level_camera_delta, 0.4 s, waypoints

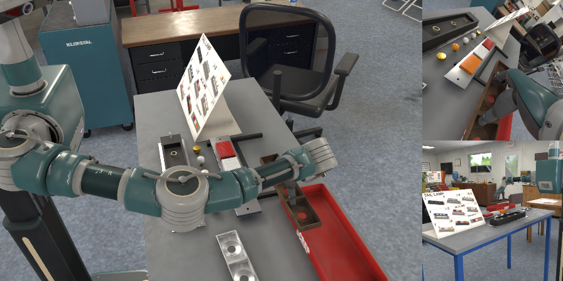R 168 710 676, 0 100 0, -25 0 97, 96, tips 15 -10 124, 21 104 125, 4 103 125, -12 103 122, -28 99 105. Base. Camera 828, -3 62 79, 100 5 0

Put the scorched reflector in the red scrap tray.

R500500500500500500488t500538503i500477504m500490501r500494501l500500500 B565428493
